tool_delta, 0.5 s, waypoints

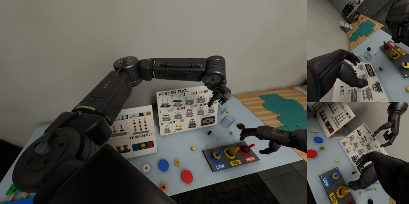R 381 399 155, 0 100 0, -59 0 81, 52, tips 13 7 105, 20 71 105, 5 72 105, -8 34 55, -18 33 50. L 286 343 321, 0 100 0, -94 0 -34, 52, tips 13 -7 105, 20 -72 106, 5 -72 105, -8 -34 55, -18 -33 50. Base. Head 35 46. Camera 658, 0 72 69, 100 0 0

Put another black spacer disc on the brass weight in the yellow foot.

R500500500500500499500i500500500m500500500r500500500l500500500 L500500500500500500499t500500500i500500500m500500501r500500500l500500500 B504526644
